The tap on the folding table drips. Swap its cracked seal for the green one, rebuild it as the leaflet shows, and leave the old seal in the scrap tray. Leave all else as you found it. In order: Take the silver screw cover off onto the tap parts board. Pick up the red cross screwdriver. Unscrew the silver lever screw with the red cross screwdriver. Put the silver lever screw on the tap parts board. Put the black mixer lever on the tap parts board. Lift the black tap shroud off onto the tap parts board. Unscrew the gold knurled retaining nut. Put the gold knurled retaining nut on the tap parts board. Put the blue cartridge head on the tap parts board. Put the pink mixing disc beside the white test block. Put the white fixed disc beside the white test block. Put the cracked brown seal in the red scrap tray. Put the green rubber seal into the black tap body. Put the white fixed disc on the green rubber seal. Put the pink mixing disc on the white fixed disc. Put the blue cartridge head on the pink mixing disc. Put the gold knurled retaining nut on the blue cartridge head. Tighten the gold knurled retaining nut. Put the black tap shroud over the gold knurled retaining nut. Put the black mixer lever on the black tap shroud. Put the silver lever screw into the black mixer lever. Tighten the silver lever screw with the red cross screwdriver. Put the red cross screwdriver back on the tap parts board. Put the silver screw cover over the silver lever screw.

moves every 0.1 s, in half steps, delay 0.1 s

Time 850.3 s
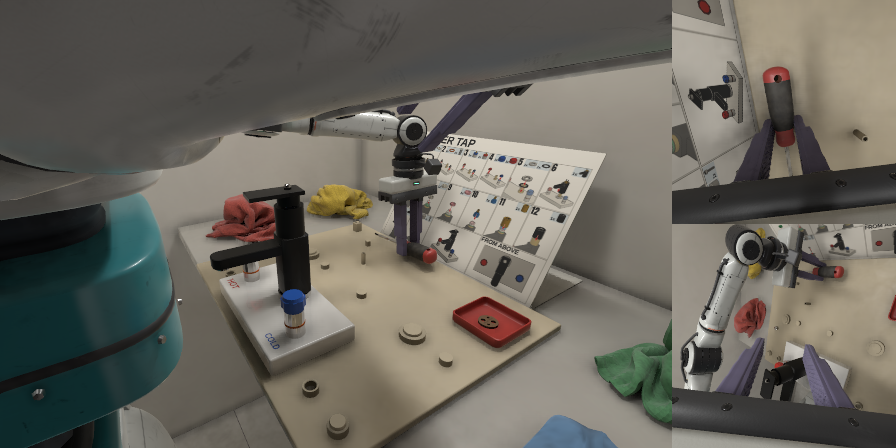C521 R527519377462570560538571440056e542492266 L538595432504600494415500447028e464515418

L500504500
L500506500
L500504500
L500504500
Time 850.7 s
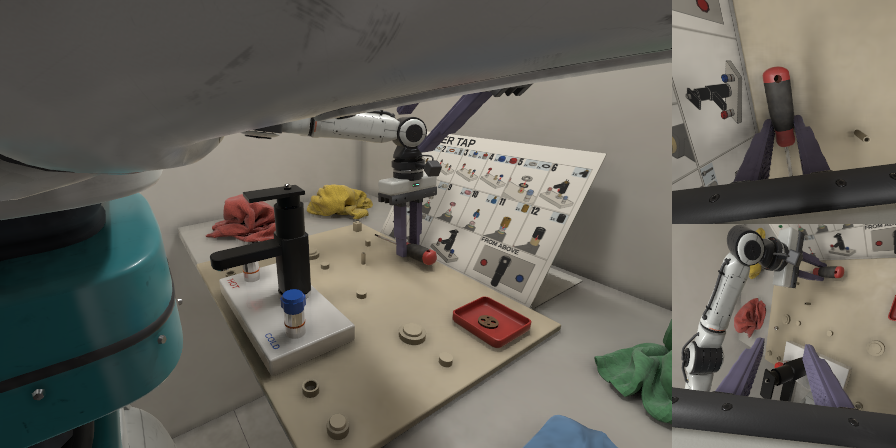C521 R527519377462570560538571440056e542492266 L538596432504600494415500447028e464515418

L500504500
L500504500
L500504500
L500506500
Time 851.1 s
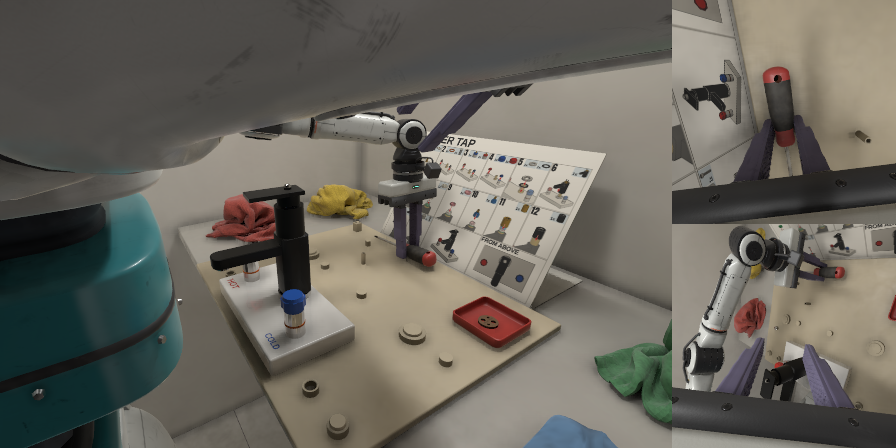C521 R527519377462570560538571440056e542492266 L538597432504600494415500447028e464515418

L500506500
L500504500
L500504500
hold
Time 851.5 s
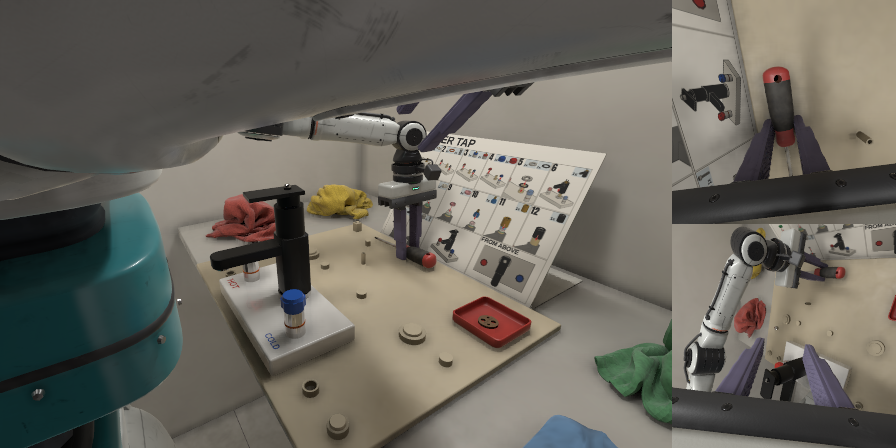C521 R527519377462570560538571440056e542492266 L538598432504600494415500447028e464516417

L500500500
hold
hold
hold
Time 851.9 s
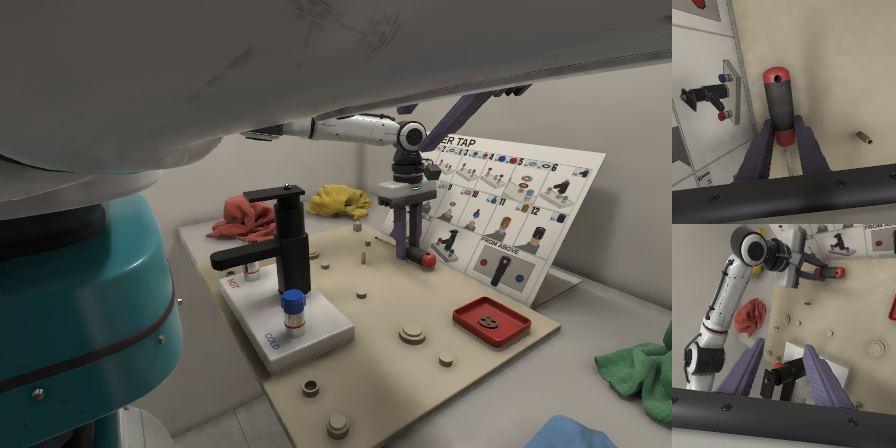C521 R527519377462570560538571440056e542492266 L538598432504600494415500447028e464516417

hold
hold
L500500500500500500514
hold
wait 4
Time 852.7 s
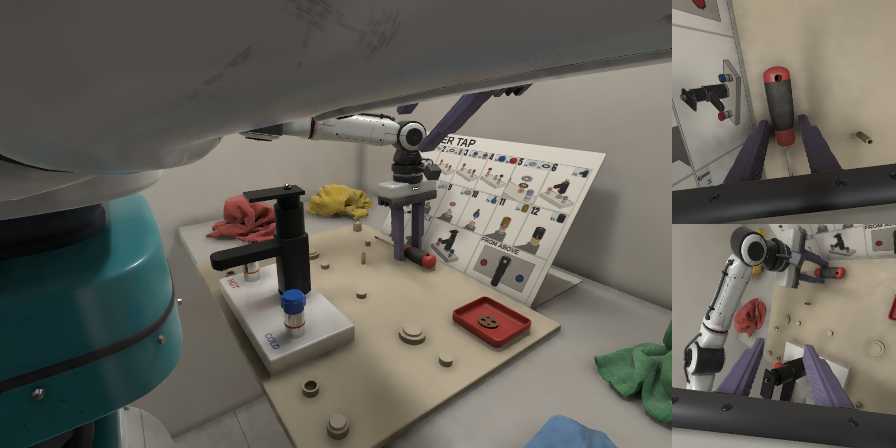C521 R527519377462570560538571440056e542492266 L538598432504600494415500447042e464516417

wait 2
L500496500
L500490500
L500482500
L500478500
